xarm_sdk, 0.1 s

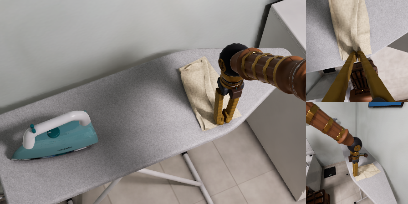R 747 -4 904, 0 0 -100, -8 -100 0, 1. Camera 59 565 2385, 48 -22 -85, -41 -91 0
arm.set_servo_cartesian([747.2, -4.0, 904.4, 179.8, 0.1, -4.7])
arm.set_gripper_position(9)

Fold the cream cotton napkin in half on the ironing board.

arm.set_servo_cartesian([747.2, -3.9, 904.4, 179.6, 0.0, -4.7])
arm.set_gripper_position(1)
